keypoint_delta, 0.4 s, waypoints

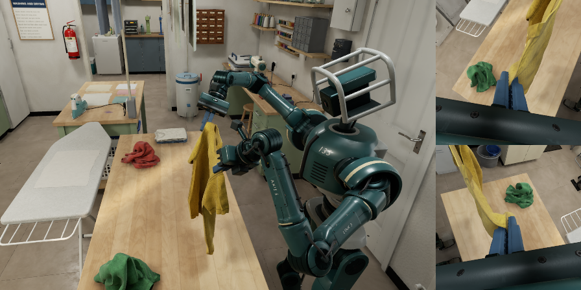R -39 436 979, -32 72 -62, -93 -35 7, 2. L 12 467 754, -56 68 47, 82 36 45, 2. Base. Camera 1790, 1 46 89, 100 -2 0

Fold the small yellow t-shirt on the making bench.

R517510508504505504512507500 L504478499516511497521514507 B500500500
